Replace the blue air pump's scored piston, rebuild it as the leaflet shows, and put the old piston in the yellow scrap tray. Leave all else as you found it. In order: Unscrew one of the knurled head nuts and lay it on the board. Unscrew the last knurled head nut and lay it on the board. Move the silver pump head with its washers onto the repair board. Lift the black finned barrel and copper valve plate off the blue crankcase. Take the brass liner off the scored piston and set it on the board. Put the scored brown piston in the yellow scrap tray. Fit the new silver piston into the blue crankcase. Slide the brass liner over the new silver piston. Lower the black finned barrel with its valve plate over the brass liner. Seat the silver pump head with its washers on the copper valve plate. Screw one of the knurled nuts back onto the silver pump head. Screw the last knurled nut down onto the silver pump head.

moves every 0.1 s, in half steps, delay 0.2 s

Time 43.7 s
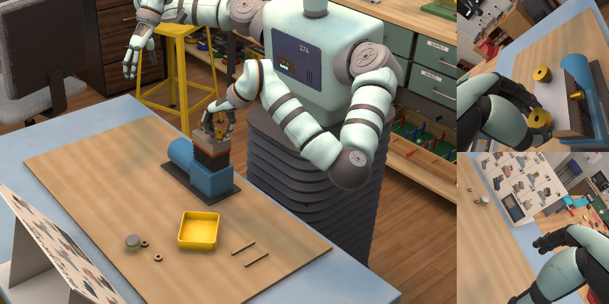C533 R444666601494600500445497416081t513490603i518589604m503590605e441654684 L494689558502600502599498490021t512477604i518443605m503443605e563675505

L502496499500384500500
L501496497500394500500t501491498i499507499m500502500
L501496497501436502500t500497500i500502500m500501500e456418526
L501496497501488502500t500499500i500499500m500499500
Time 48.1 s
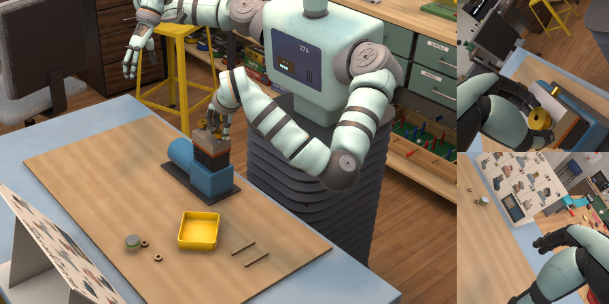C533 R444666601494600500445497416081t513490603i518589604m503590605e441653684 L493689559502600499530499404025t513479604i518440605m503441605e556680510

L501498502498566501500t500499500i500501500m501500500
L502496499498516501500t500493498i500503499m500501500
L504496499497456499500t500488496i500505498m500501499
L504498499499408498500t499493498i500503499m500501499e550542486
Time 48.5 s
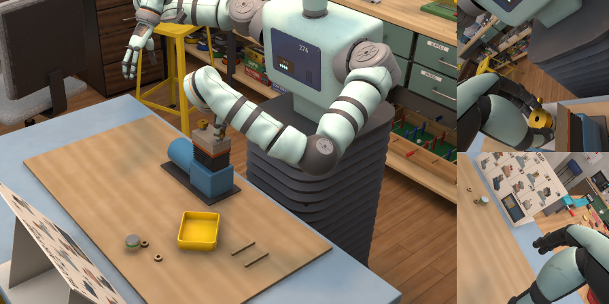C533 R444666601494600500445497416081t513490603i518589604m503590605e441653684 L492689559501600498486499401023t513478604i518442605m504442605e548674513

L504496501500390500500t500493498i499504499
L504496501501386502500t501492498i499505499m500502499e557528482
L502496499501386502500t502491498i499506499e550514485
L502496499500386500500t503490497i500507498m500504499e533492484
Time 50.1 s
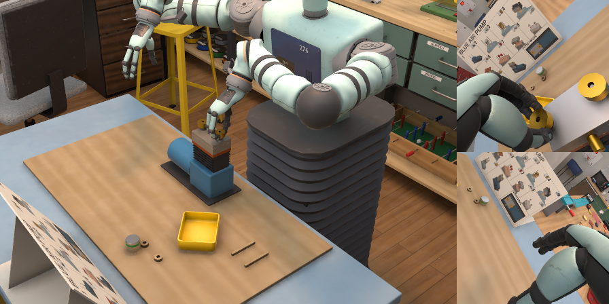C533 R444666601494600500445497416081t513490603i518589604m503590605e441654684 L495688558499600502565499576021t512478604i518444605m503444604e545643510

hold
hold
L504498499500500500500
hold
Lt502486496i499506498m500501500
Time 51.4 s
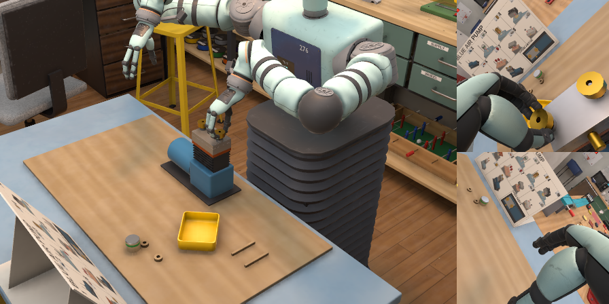C533 R444666601494600500445497416081t513490603i518589604m503590605e441654684 L494688558500600502579498561025t513480604i518442605m503444604e551654507

L504498499501614502500t500505500i500496500m500496500e560612504
L503498501503614501500t500504500m500496501
L500500500503614501500e514556517
L500498500503614501500t500498500m500499501
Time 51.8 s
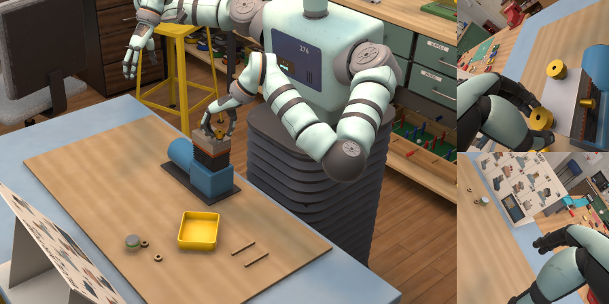C533 R444666601494600500445497416081t513490603i518589604m503590605e441654684 L494689558503600501595497470033t512484604i518438605m503439604e563678506

L502498499503612501500t500494500i500504500m500504500e466512519
L502496499501612502500m500505500
L501496502500614500500t500495500i500504500m500505500e439474519
L501496502500612500500t500496500i500499500m500505500
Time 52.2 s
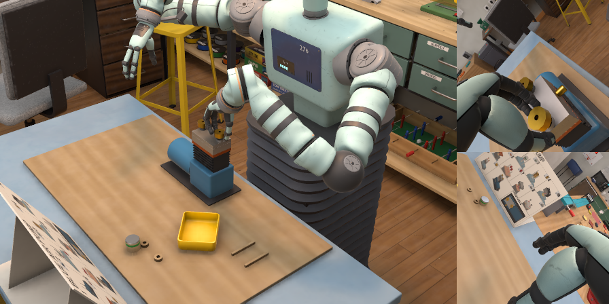C533 R444666601494600500445497416081t513490603i518589604m503590605e441654684 L493689558502600499548498412029t513481604i518439605m503439605e557681510

L503496501500582500500t500498500i500502500m500501500
L503496501500538500500t501494498i500504499m500501499
L504496501500480500500t501489496i499508498m500502498
L506498500500424500500t500492498i499505499m500501499e543538489
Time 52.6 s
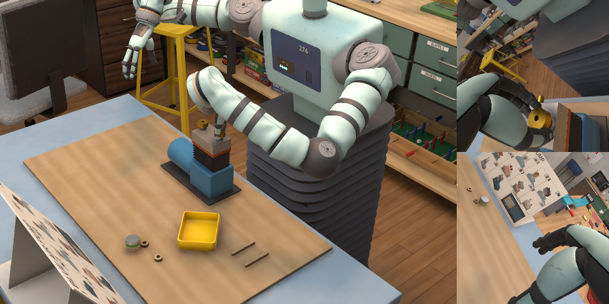C533 R444666601494600500445497416081t513490603i518589604m503590605e441654684 L492689559501600499479499402024t513478605i518441605m503443605e547674513

L506496498500394500500t501491498i499505499m500502499
L504496499500384500500t502490498i500506499m501503500e560534483
L502496499500382500500i500508498
L502496499501384502500t503489497i500509498m500505499e541502483
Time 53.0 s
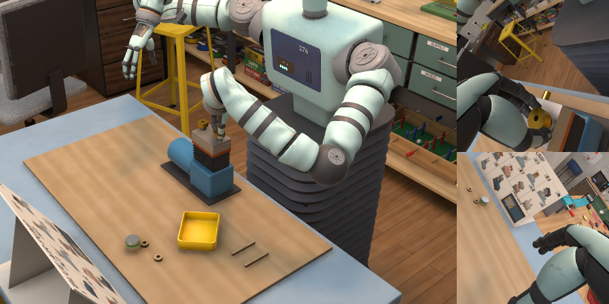C533 R444666601494600500445497416081t513490603i518589604m503590605e441654684 L493689558503600499537498407022t511476604i517441605m503442605e558681509

L503498501501386502500
L503498501503384501500e500460485
L503496501501384502500m500503499
L503496501501386502500
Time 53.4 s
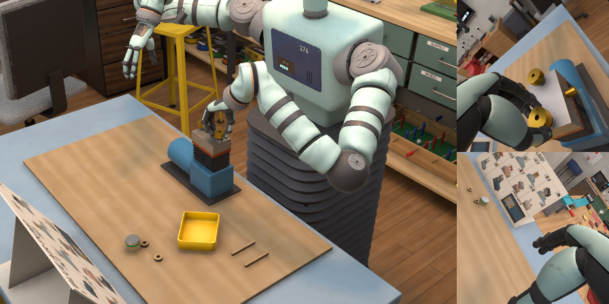C533 R444666601494600500445497416081t513490603i518589604m503590605e441654684 L493689557503600501595497470021t513476604i518442605m503444605e563676505

L501496502503386501500
L501496502502386499500
L500492500500414500500e436388537
L499488498498462501500e473446521
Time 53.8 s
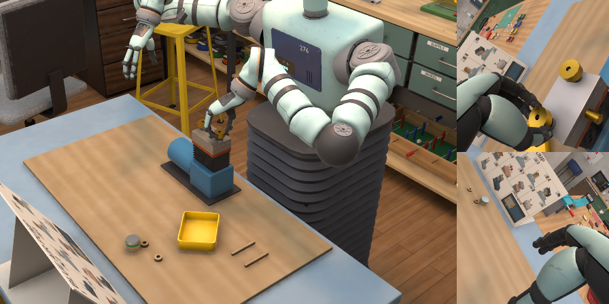C533 R444666601494600500445497416081t513490603i518589604m503590605e441654684 L495689558500600503584498554021t513477604i518442605m503445604e549649508

L502490499500490500500e492486507
Lt501487497m501501500
L502496499
Lt500488497i499506499
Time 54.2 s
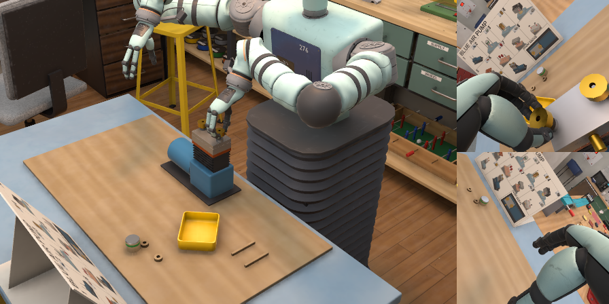C533 R444666601494600500445497416081t513490603i518589604m503590605e441654684 L495688558499600502565499576021t513478604i518443605m503445604e545642510

Rm500499500 Lt501486496
R509498495500502500500t500506501i500494501m500494500 L502486499t501484496i499508498m500502499
R521502487502506499500t500511501i500489501m500488500 L502470499
R537506478500512500500t500512501i500488501m500488500 L501466491500502500500t502483495i500511497m500504498
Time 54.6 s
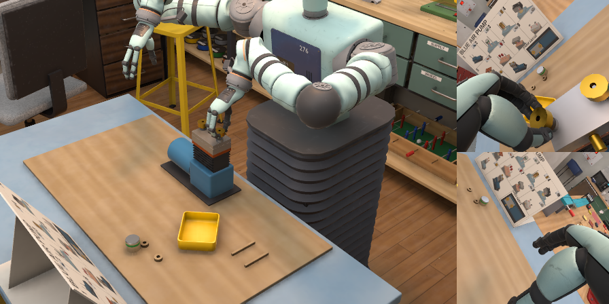C533 R444666601494600500445497416081t513490603i518589604m503589605e441653683 L495687558500600502565499576021t512477604i518442605m504445605e545641510

R553510467500516500500t500512500i500489500m500488500 L504476478500504500500t501490497i500509498m500504499
R567514458500520500500t500511500i500489500m500488500 L505496461503506501500
R577518451500524500500t500512500i500489500m500488500e492472414 L504524444503508501500i499509498
R582520447500526500500t500504500i500499500m500499500e498466400 L503544428500510500500t502489497m500503499
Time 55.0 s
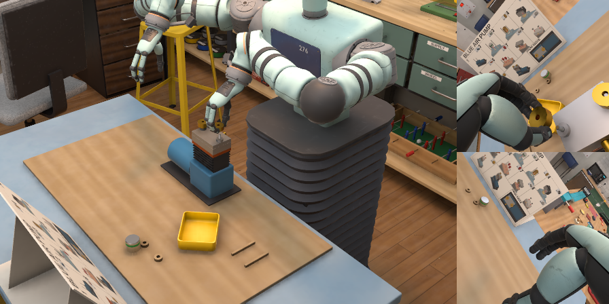C533 R453668595494600502437498422059t513504605i518575606m503575605e439649674 L494682554499600502567499574021t512476604i519442605m503444605e550642507

R583520449500528500500t500509499i500496499m500498499e507458393 L504554417498512501500t502487497i499509498m500503499
R581520452499528498500t500503500i500497500m500497500 L502558413498514501500t502485496i499510497m500504499
R579520452499526498500m500497500 L501558416498514501500t502484495i499511497
R567524460498522501500t500508499i500493500m500494500 L501558416499512503500
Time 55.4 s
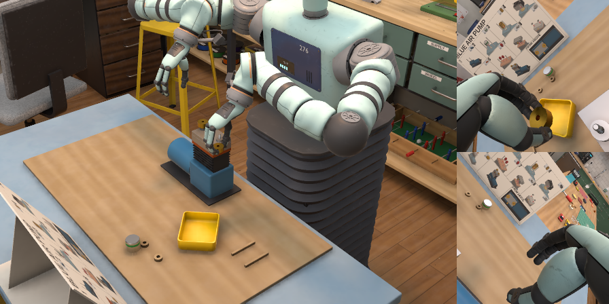C533 R473674582495600503421498439041t513514604i518567605m503568605e441639651 L494694535500600503574498567021t513476604i518442605m503445605e565662501

R550530472498516501500t500501500i500499500m500499500 L500558414501512502500t502485496
R529530485499510498500t500499500e512514458 L499556415501514502500t502486496
R513526494m500501500 L499556415499514503500
R504518501 L499556415498512501500t501487497i499510498m501503499
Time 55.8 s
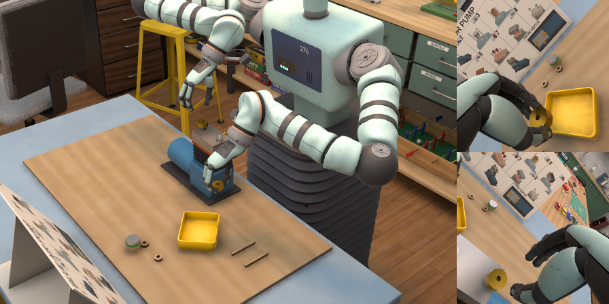C533 R484680575494600504414497449033t513518604i518563605m504564605e446634634 L494706518501600503579497561020t513476604i518442605m503445605e581673500

L499558415498512501500
L497558423499512503500t501488497i500509498
L497558438499510503500t501489497m500502499
L499550463499506503500t501492498i500507498m500501499
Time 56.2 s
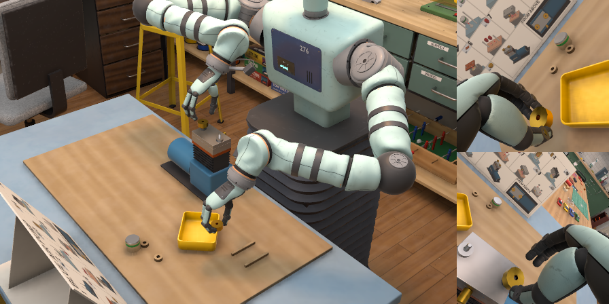C533 R485684574495600504413498450038t513514604i518564605m504565605e447636633 L493721496501600503586498552021t513477605i518442606m504445605e588678501

L498538486t501494499i499505499
L497520499t501495499i499504499
L499504504500500500500m500501500
L499498504
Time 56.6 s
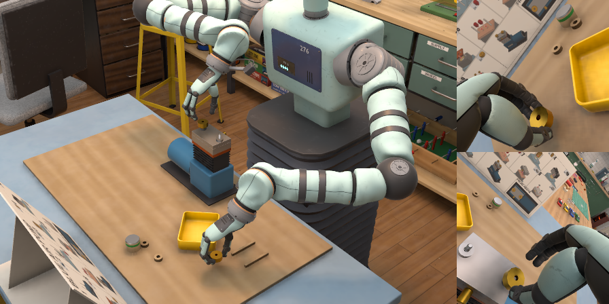C533 R485684574495600504413498450038t513514604i518564605m504565605e446636633 L493730491500600503587498549021t513477605i518442606m504444605e588682503

Lt500493498i500505499
hold
hold
Lt501493498i499506498
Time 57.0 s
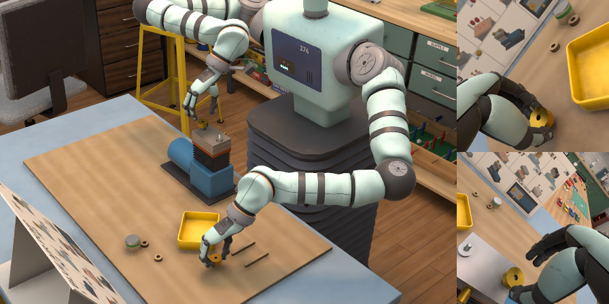C533 R485684574495600504413498450038t513514604i518564605m504565605e446636633 L493731491501600503587498549022t513477605i518442606m503444605e588682503

L498494507t501490498i499508498m500502499
Lt501489497
Lm500503499
Li500508498
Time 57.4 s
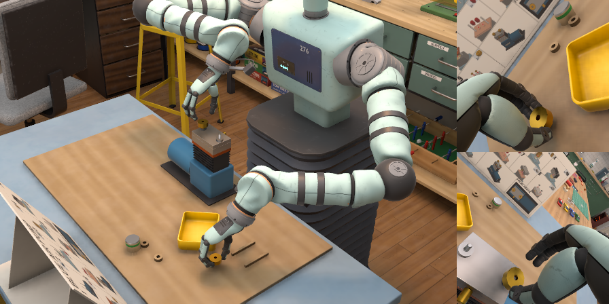C533 R485684574495600504413498450038t513514604i518564605m504565605e446636633 L493731491500600503587498549021t512477604i518442605m503444605e587682503

Li500509498
R501498504 Lt501489497
R501510504 L501502502t502488497
R501524504t500503500i500498500m500498500 L501510502
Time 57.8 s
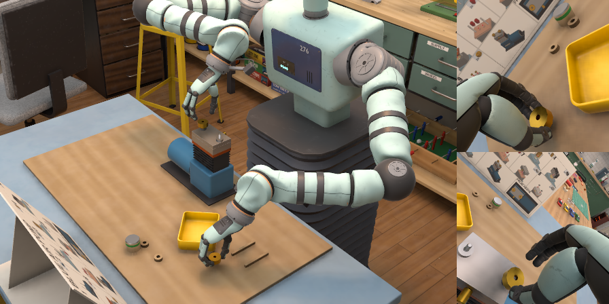C533 R485684574495600504413498450038t513514604i518564605m504565605e446636633 L493731491500600503587498549021t512477604i518442605m503444605e587682503

R501528504t500505500i500492500m500492500 L501510502
R501526504t500505500i500495500m500490500 L501508502t501491497i499507498m500502499
R501514504t500505500i500495500m500495500 L501504504t500497500i500503500m500501500
Rt500504500i500495500m500495500 Lt500501500i500499500m500499500
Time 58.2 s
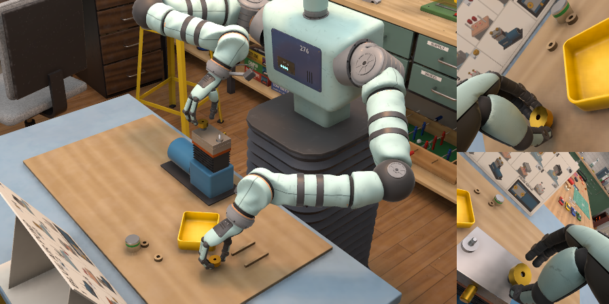C533 R485689574496600504413498450031t513517604i518560605m504561605e446640633 L493733491500600503587498549021t513476604i518442605m503444605e587684504

Rt500504500m500501500 Lt500501500
Rt500504500i500499500 Lt500501500i500498500m500498500
Rt500504499i500496499m500498499 Lt500502500i500498500m500497500
Rt501510497i500491497m500495498 Lt500506500i500495500m500494500
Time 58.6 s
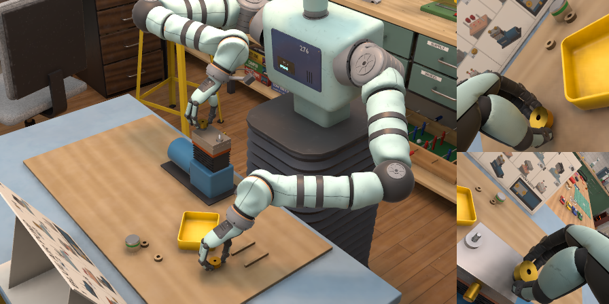C533 R485691574495600504413498450024t513521605i518557606m503558605e446640633 L493734491500600503587498549024t513479605i518440606m503443605e587684504

Rt501511497i500490497 Lt500507500i500495500m500493500
Rt501511497i499489497m500494499 Li500497500
Rm500495499 Li499499500
Ri499491498 L501496502
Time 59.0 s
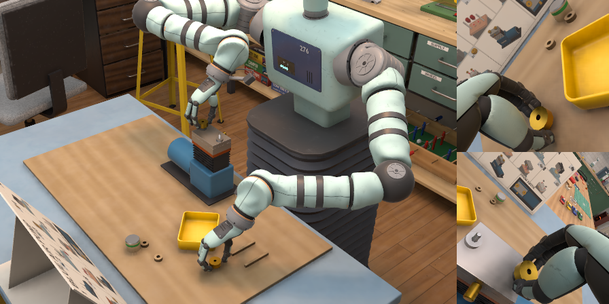C533 R485691574495600504413498450021t513522604i518556605m503556605e446640633 L493734491500600503587498549035t512484605i518436606m503437605e587684504

Rt501512497i499490498
R501498504500494500500t501513496i500489497
R501498504500456500500e480572536
R503498503499412498500t501515496i500488496m501495498 L501494504
